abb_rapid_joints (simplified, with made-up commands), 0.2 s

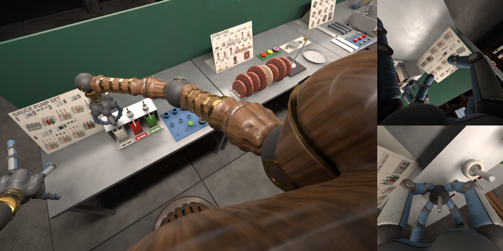R joints 0 61 -72 57 56 -88 -132, 755 109 989, -1 0 -100, -100 -9 0, 45, tips 0 -33 179, 30 0 179, 1 32 179, -34 1 180. L joints 100 77 -125 134 9 -46 -23, 570 439 1082, 75 2 -66, -3 100 0, 57, tips 0 39 179, 146 0 158, 0 -38 179, -145 0 158. Torso joints 544. Base. Camera 97 -29 1773, 45 -25 -86, -48 -88 0
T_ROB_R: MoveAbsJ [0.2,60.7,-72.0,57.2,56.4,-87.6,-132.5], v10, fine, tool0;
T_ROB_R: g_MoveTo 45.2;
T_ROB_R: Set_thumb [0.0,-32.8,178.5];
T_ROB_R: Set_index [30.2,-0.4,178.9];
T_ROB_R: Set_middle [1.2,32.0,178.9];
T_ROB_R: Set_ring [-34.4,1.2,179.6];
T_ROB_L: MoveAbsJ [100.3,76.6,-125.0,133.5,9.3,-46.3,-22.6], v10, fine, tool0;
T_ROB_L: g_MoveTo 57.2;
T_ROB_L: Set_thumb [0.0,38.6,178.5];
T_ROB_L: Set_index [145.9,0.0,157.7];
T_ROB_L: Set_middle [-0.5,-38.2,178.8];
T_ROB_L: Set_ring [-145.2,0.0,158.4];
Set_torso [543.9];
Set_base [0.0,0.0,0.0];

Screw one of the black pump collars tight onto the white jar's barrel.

T_ROB_R: MoveAbsJ [-1.1,57.6,-65.3,57.5,49.9,-90.3,-109.9], v150, fine, tool0;
T_ROB_R: g_MoveTo 30.0;
T_ROB_R: Set_thumb [0.0,-23.2,173.9];
T_ROB_R: Set_index [15.5,0.3,172.3];
T_ROB_R: Set_middle [-0.4,17.2,172.1];
T_ROB_R: Set_ring [-16.4,-1.8,171.6];
T_ROB_L: g_MoveTo 57.7;
T_ROB_L: Set_thumb [0.0,38.8,178.6];
T_ROB_L: Set_index [145.9,0.0,157.9];
T_ROB_L: Set_middle [-0.4,-38.6,178.9];
T_ROB_L: Set_ring [-146.5,0.0,157.9];
Set_base [0.1,0.0,0.0];
